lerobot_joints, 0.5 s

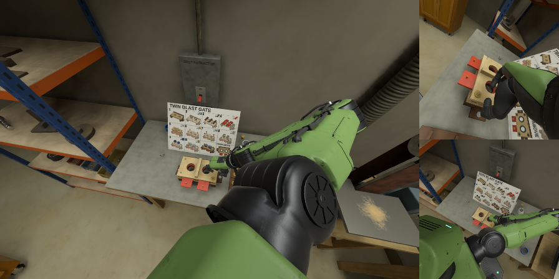R joints -57 77 127 -25 61, 276 -309 121, 0 0 -100, 94 35 0, 16, tips 17 25 106, 17 69 108, 7 43 74, -10 40 66. Torso joints 887. Base. Head -49 52. Camera 100 -57 776, 41 -47 -78, -75 -66 0
{"j1.pos": -57.4, "j2.pos": 77.4, "j3.pos": 126.8, "j4.pos": -24.7, "j5.pos": 60.6, "grip.pos": 17, "thumb_x.pos": 16.9, "thumb_y.pos": 24.9, "thumb_z.pos": 106.3, "index_x.pos": 17.0, "index_y.pos": 69.0, "index_z.pos": 107.9, "middle_x.pos": 6.6, "middle_y.pos": 43.4, "middle_z.pos": 73.8, "ring_x.pos": -9.7, "ring_y.pos": 40.3, "ring_z.pos": 65.9, "t1.pos": 887.1, "forward.pos": 0.0, "left.pos": 0.0, "turn_left.pos": 0.0, "pan.pos": -48.7, "tilt.pos": 51.6}

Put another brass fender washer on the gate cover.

{"j1.pos": -57.9, "j2.pos": 67.3, "j3.pos": 119.0, "j4.pos": -19.1, "j5.pos": 54.3, "grip.pos": 17, "thumb_x.pos": 17.4, "thumb_y.pos": 25.5, "thumb_z.pos": 106.9, "index_x.pos": 17.0, "index_y.pos": 69.1, "index_z.pos": 107.9, "middle_x.pos": 6.6, "middle_y.pos": 43.6, "middle_z.pos": 73.5, "ring_x.pos": -9.7, "ring_y.pos": 40.2, "ring_z.pos": 65.4, "t1.pos": 887.7, "forward.pos": 0.0, "left.pos": 0.0, "turn_left.pos": 0.0, "pan.pos": -48.6, "tilt.pos": 51.6}
